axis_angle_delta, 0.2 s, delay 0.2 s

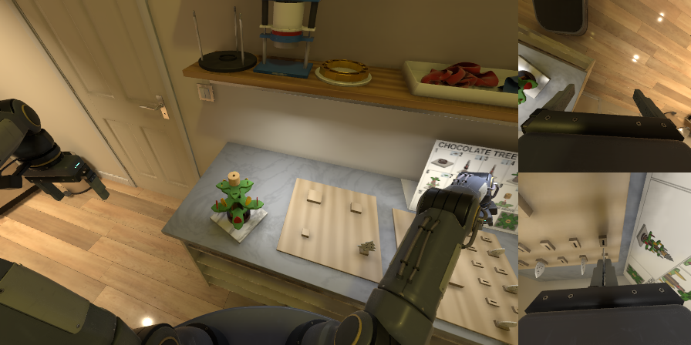R 409 -802 933, -21 -53 -82, 93 -36 0, 2. L 400 463 1164, 0 0 -100, 0 100 0, 110. Base. Camera 54 -3 1586, 70 -2 -71, -3 -100 0

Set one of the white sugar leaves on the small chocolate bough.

right position: 0.5 3.9 4.1; rotation: 0.00 0.00 1.00 6.2; gripper: 0.5
left rotation: -0.92 0.40 0.03 0.1
base: 0.0 0.0 0.0
